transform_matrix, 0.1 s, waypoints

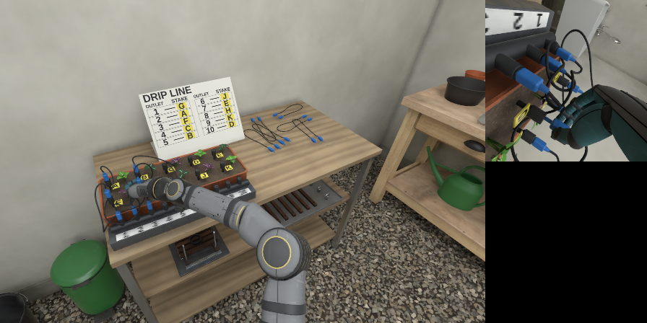R 697 126 984, 94 0 -34, 0 100 0, 7, tips 13 28 105, 18 48 105, 4 49 105. Base. Camera 31 66 1544, 71 -32 -63, -40 -91 0
matrix: -0.344 0.000 0.939 0.697 0.003 1.000 0.001 0.126 -0.939 0.003 -0.344 0.984; gripper: 0.007; thumb: 0.013 0.028 0.105; index: 0.018 0.048 0.105; middle: 0.004 0.049 0.105
base: 0.000 0.000 0.000

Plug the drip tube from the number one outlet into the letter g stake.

matrix: -0.351 -0.003 0.937 0.698 0.002 1.000 0.003 0.128 -0.937 0.003 -0.351 0.984; gripper: 0.000; thumb: 0.018 0.045 0.099; index: 0.017 0.037 0.102; middle: 0.004 0.045 0.103
base: -0.001 0.001 0.000
